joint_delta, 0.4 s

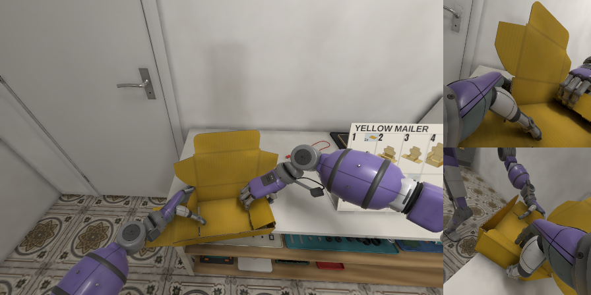R joints 87 41 -81 86 105 -59 -72, 471 -91 803, 3 4 -100, -22 97 3, 52, tips 15 13 124, 21 81 125, 4 80 125, -12 80 121. L joints 19 27 -15 96 99 -22 -24, 470 99 778, 24 -82 -52, -95 -8 -30, 96, tips 31 11 122, 21 -102 125, 4 -101 125, -12 -102 122. Torso joints 425. Base. Camera 171 6 1314, 75 6 -66, 8 -100 0

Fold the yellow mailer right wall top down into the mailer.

R497494502485504492480482t501519497i500490499m500495499r500494500 L509486510477517481461500t480501499i500500499m500500500r500500499 B500500500
